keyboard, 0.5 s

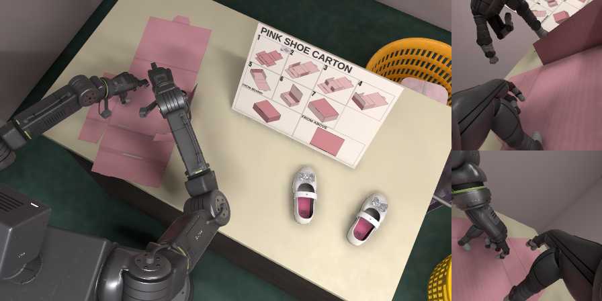R -203 1175 657, -11 96 27, -33 -29 90, 81, tips 13 -11 103, 20 87 105, 5 90 106, -8 34 55, -18 33 50. L -279 1264 676, 21 97 14, -80 25 -55, 38, tips 13 -5 96, 13 -74 97, 5 -37 62, -8 -34 56, -18 -33 50. Base. Camera 1281, 0 93 36, 100 0 0

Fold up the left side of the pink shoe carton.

R> d4 f62 w20 e2 L> a93 r15 w2 i2 e15 l4 thumb 0 0 -1
